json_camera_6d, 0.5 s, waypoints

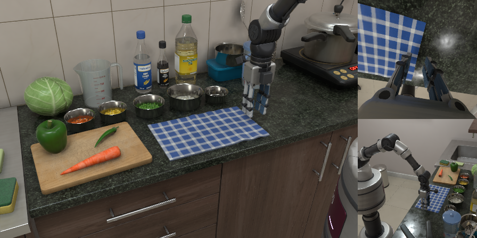R 250 -38 1139, 0 85 52, 92 -20 33, 38. Camera 610, 0 -86 -52
{"arm": {"position": [0.250, -0.038, 1.139], "rotation": [-0.386, -0.480, 0.788, 0.923, -0.200, 0.330], "gripper": 0.038}}

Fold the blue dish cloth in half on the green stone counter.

{"arm": {"position": [0.247, -0.012, 1.154], "rotation": [-0.387, -0.480, 0.787, 0.922, -0.201, 0.331], "gripper": 0.038}}
